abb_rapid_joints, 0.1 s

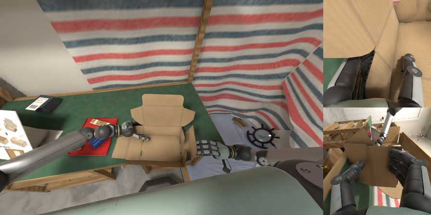R joints 50 87 -122 116 25 56 39, 275 -216 833, 22 98 1, 0 0 100, 55, tips 0 -37 145, 23 35 147, 0 36 147, -23 35 147. L joints 43 52 -78 101 -18 22 115, 481 27 776, 14 -94 -32, -96 -4 -29, 61, tips 0 74 146, 23 2 142, 0 -5 146, -23 -3 145. Torso joints 657. Base. Head -10 50. Camera 127 -14 1379, 63 -11 -77, -17 -99 0
T_ROB_R: MoveAbsJ [50.1,87.3,-121.8,115.7,24.7,55.7,39.4], vmax, fine, tool0;
T_ROB_R: g_MoveTo 54.9;
T_ROB_R: Set_thumb [0.0,-37.1,144.7];
T_ROB_R: Set_index [23.0,35.5,146.6];
T_ROB_R: Set_middle [0.0,35.6,146.6];
T_ROB_R: Set_ring [-23.0,35.1,146.7];
T_ROB_L: MoveAbsJ [43.1,52.1,-77.9,101.0,-18.4,22.0,115.3], vmax, fine, tool0;
T_ROB_L: g_MoveTo 60.8;
T_ROB_L: Set_thumb [0.0,74.0,146.0];
T_ROB_L: Set_index [23.0,2.0,142.3];
T_ROB_L: Set_middle [0.0,-4.6,146.1];
T_ROB_L: Set_ring [-23.0,-3.1,145.3];
Set_torso [656.8];
Set_base [0.0,0.0,0.0];
Set_head [-9.9,50.0];

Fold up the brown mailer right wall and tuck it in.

T_ROB_R: MoveAbsJ [50.8,86.7,-120.6,117.7,23.1,52.9,39.4], vmax, fine, tool0;
T_ROB_R: g_MoveTo 55.5;
T_ROB_R: Set_thumb [0.0,-37.2,144.7];
T_ROB_R: Set_index [23.0,36.0,145.9];
T_ROB_R: Set_middle [0.0,36.0,146.6];
T_ROB_R: Set_ring [-23.0,35.0,147.0];
T_ROB_L: MoveAbsJ [42.5,52.1,-78.4,101.0,-17.3,20.9,112.7], vmax, fine, tool0;
T_ROB_L: g_MoveTo 62.2;
T_ROB_L: Set_thumb [0.0,75.2,145.5];
T_ROB_L: Set_index [23.0,4.2,141.1];
T_ROB_L: Set_middle [0.0,-4.0,145.8];
T_ROB_L: Set_ring [-23.0,-2.6,145.1];
Set_base [-0.1,0.0,0.0];
